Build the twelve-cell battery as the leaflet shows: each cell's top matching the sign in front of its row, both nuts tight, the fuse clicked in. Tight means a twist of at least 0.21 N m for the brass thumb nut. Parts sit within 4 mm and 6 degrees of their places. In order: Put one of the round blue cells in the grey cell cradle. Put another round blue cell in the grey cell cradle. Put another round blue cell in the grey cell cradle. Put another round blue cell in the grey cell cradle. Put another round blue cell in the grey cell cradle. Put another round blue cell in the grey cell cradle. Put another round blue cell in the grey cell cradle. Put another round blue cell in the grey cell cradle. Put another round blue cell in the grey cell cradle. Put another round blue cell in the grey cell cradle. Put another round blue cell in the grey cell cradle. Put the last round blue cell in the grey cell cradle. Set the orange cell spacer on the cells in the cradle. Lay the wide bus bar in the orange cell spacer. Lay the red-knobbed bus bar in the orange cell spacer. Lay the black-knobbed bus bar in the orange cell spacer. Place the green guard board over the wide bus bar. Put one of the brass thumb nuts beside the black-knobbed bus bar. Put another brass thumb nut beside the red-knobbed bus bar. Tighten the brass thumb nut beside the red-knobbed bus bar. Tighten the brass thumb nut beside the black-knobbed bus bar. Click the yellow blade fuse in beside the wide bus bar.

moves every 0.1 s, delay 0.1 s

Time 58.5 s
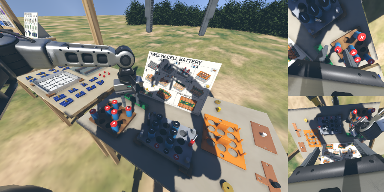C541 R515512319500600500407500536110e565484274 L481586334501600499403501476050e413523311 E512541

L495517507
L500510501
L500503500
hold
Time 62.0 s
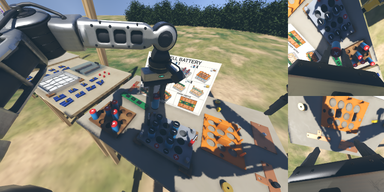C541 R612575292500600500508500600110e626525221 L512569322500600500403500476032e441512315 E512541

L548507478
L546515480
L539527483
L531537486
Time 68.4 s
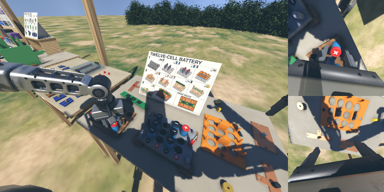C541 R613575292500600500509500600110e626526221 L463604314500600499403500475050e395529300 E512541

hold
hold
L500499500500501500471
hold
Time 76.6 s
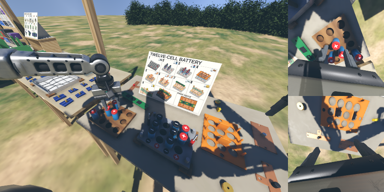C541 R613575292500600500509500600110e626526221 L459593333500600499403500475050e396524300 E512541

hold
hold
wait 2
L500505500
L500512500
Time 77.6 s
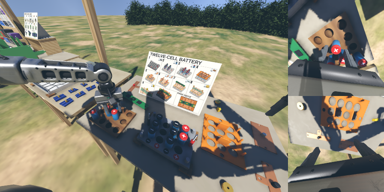C541 R613575292500600500509500600110e626526221 L459601333500600499403500475050e397528302 E512541

L500506500
hold
hold
L500499500501500500471
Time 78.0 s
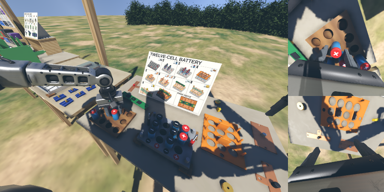C541 R613575292500600500509500600110e626526221 L459605333500600500403500475050e397530302 E512541

hold
L500500500500500500500
hold
L500499500
L500492500
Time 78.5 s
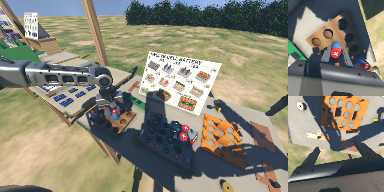C541 R613575292500600500509500600110e626526221 L459604333500600500403500475032e397530302 E512541

L503484499
R500500500 L514477492
L527474484e515484509
L536477479
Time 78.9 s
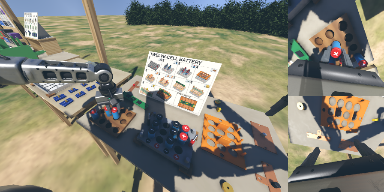C541 R613575292500600500509500600110e626526221 L460600332500600500403500475032e398527302 E512541

L541482476
L543484475
L544484475
L544484475e539486514
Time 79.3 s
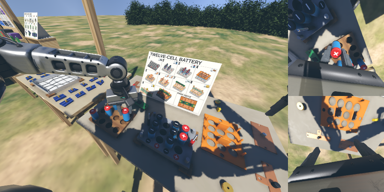C541 R613575292500600500509500600110e626526221 L479590321499600500403499475032e409521309 E512541

L544483475
L543483476
L543484476
L543484475
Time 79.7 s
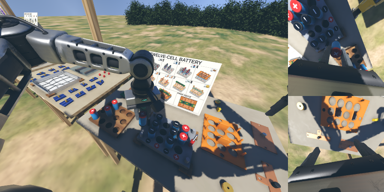C541 R613575292500600500509500600110e626526221 L496583311499600500403499475032e428516314 E512541

L544485475e546487500
L544489475e547489497
L544496475e547496495
L540512477e544505495
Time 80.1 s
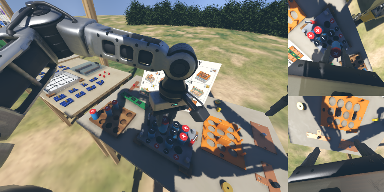C541 R613575292500600500509500600110e626526221 L518577298499600500403499475032e449511314 E512541

L533527481e538513496
L521537488e527518498
L510539495
L503530499
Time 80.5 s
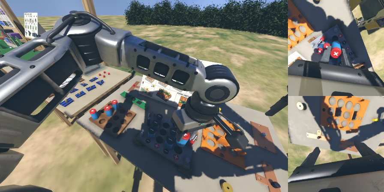C541 R613575292500600500509500600110e626526221 L532586290499600500403499475032e466516312 E512541

L500518500
L500508500
L500502500
hold
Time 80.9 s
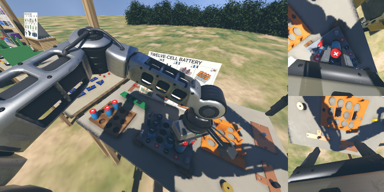C541 R613575292500600500509500600110e626526221 L533596290500600500403500475032e468521313 E512541

hold
hold
L500504500
L500509500
L500513500
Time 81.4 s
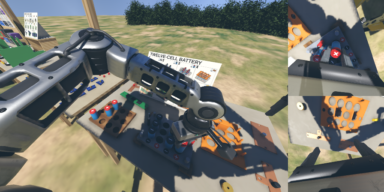C541 R613575292500600500509500600110e626526221 L533597290500600500403500475032e468521313 E512541

L500514500
L500512500
L499510500
hold
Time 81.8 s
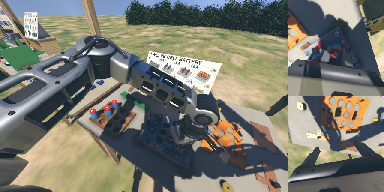C541 R613575292500600500509500600110e626526221 L533602290500600500403500475032e469524313 E512541

L500501500
hold
hold
L500500500
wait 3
L500500500500500500518
hold
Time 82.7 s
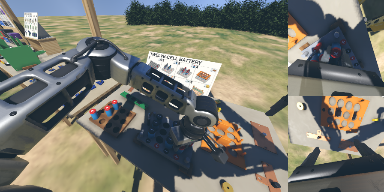C541 R613575292500600500509500600110e626526221 L533603290500600500403500475032e469525313 E512541

hold
hold
L500497500
L500490500
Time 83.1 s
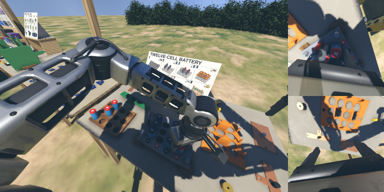C541 R613575292500600500509500600110e626526221 L533603290500600500403500475050e469525313 E512541

L499479501
L497466503
L491459507
L479464516
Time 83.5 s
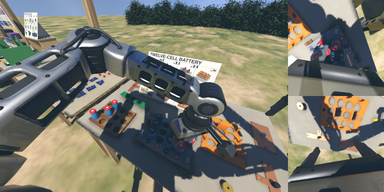C541 R613575292500600500509500600110e626526221 L532592291500600500403500475050e467521313 E512541

L469475524
L462488529e456493505
L459498531e455497503
L459502532
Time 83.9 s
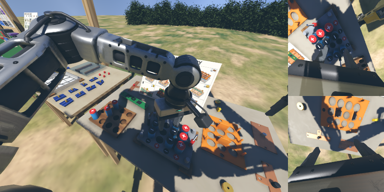C541 R613575292500600500509500600110e626526221 L520583300500600500403500475050e451515315 E512541

L459502532
L459502532
L460503532
L459503532
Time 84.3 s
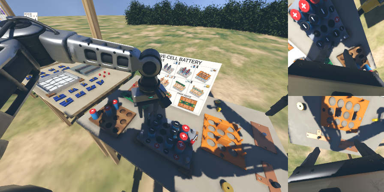C541 R613575292500600500509500600110e626526221 L500583316500600500403500475050e430517315 E512541

L459502532e466504490
L459502532e467502488
L460501532500500500500
L460502532
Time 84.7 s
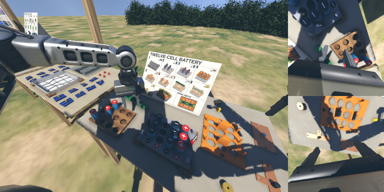C541 R613575292500600500509500600110e626526221 L481585330500600500403500475050e414519311 E512541

L459502532
L459502532
L462506529
L469514524e491506495
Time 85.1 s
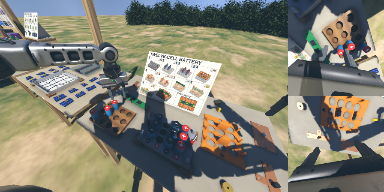C541 R613575292500600500509500600110e626526221 L463586345500600500403500475050e404523306 E512541

L478519517e496505498
L489518509
L497513503
hold
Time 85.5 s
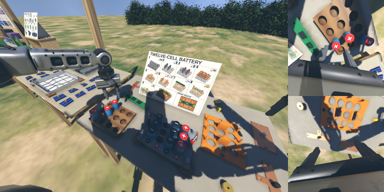C541 R613575292500600500509500600110e626526221 L455592351500600499403500475050e401525305 E512541

hold
hold
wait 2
L500506500
L500513500
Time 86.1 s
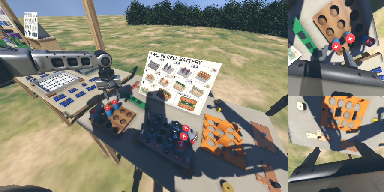C541 R613575292500600500509500600110e626526221 L455593351500600500403500475050e401526305 E512541

L500520500
L500522500
L500519499
L500512500
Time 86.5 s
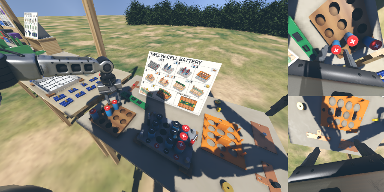C541 R613575292500600500509500600110e626526221 L455601351500600500403500475050e402529306 E512541

L500506500
hold
hold
L500500500500500500471
